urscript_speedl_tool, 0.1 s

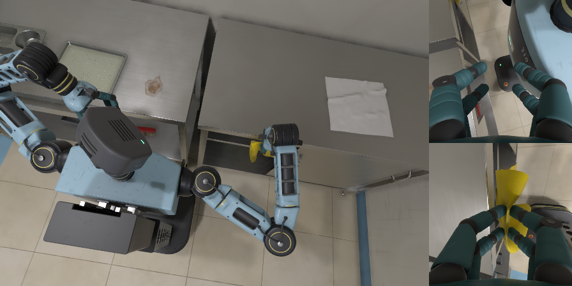R 284 850 328, 9 96 27, -14 28 -95, 0, tips 20 2 130, 19 17 130, -19 15 130, -19 -1 130. L -251 681 320, 53 82 -24, -41 0 -91, 36, tips 19 26 131, 19 -26 131, -19 -26 131, -19 26 131. Camera 1822, 9 93 35, 100 -9 0

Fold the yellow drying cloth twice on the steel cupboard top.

speedl(in_tool([0.001, 0.002, 0.009, -0.02, -0.02, 0.02]), a=5) # right
rq_move(255) # right
set_thumb([0.000, 0.000, 0.000]) # right
set_index([0.000, 0.000, 0.000]) # right
set_middle([0.000, 0.000, 0.000]) # right
set_ring([0.000, 0.000, 0.000]) # right
speedl(in_tool([0.000, 0.000, 0.000, 0.00, 0.00, 0.00]), a=5) # left
rq_move(174) # left
set_thumb([0.000, 0.000, 0.000]) # left
set_index([0.000, 0.000, 0.000]) # left
set_middle([0.000, 0.000, 0.000]) # left
set_ring([0.000, 0.000, 0.000]) # left
